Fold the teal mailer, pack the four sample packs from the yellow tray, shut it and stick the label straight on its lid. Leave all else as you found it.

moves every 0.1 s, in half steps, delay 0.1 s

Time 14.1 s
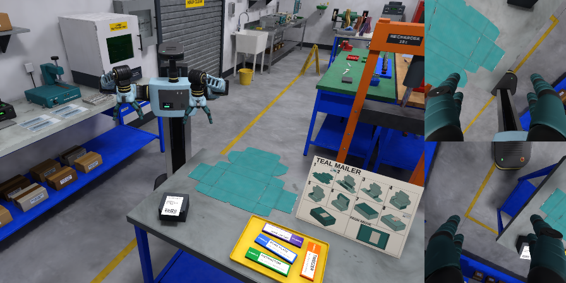C530 R397649569501600500600500505112t519434631i519566631m481566631r481434631e357628621 L484651564500600501400501496112t519566631i519434631m481434631r481566631e514630626

B463567438
B463567438
B464566438
B464565439
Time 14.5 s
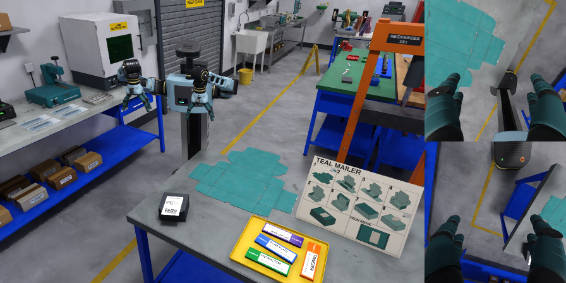C530 R403649599500600500599500484112t519434631i519566631m481566631r481434631e377628663 L487651577501600501401500517112t519566631i519434631m481434631r481566631e531630630

B464565440
B465564441
B466562442
B466561443
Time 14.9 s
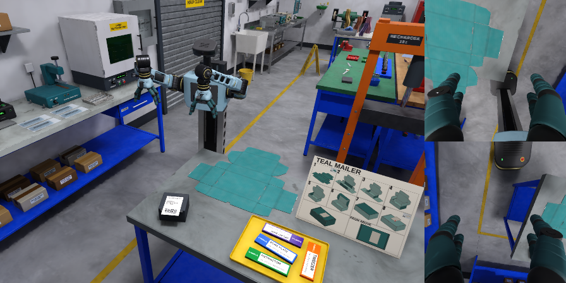C530 R411649621500600500595500469112t519434631i519566631m481566631r481434631e393628684 L491651585501600500405500532112t519566631i519434631m481434631r481566631e541630631

B467559445
B468557447
B469554449
B471552451
